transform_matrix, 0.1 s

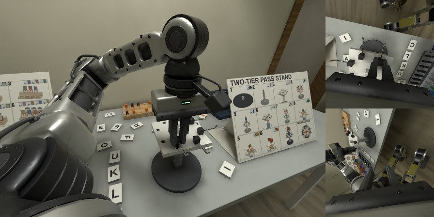R 304 -108 1012, -17 68 -71, 18 -68 -71, 36. L 284 218 944, 0 0 -100, -90 43 0, 13. Base. Head 48 29. Camera 101 68 1156, 58 65 -49, 74 -67 0
right matrix: 0.968 0.178 -0.174 0.304 0.249 -0.685 0.685 -0.108 0.003 -0.707 -0.708 1.012; gripper: 0.036
left matrix: -0.434 -0.901 -0.004 0.284 -0.901 0.434 -0.003 0.218 0.005 0.003 -1.000 0.944; gripper: 0.013
base: 0.000 0.000 0.000
head: 0.839 0.507

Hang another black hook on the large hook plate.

right matrix: 0.969 0.178 -0.173 0.304 0.248 -0.684 0.686 -0.108 0.004 -0.708 -0.707 1.012
left matrix: -0.434 -0.901 -0.005 0.284 -0.901 0.434 -0.002 0.218 0.004 0.003 -1.000 0.935; gripper: 0.000
